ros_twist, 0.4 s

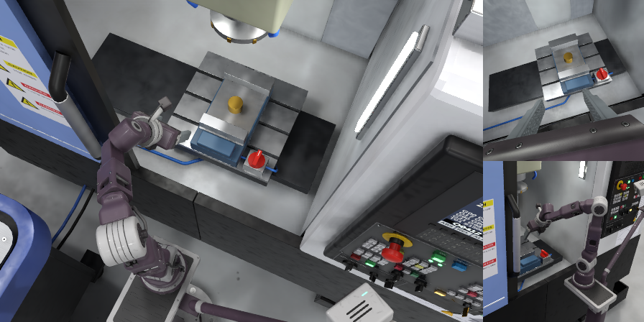R 427 118 355, 52 -3 -85, -7 -100 0, 76. Camera 9 -217 1447, 35 11 -93, 40 -91 4

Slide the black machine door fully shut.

twist: {linear: {x: -0.175, y: 0.042, z: 0.156}, angular: {x: -0.01, y: -0.28, z: 0.21}}
gripper: {position: 0.076}
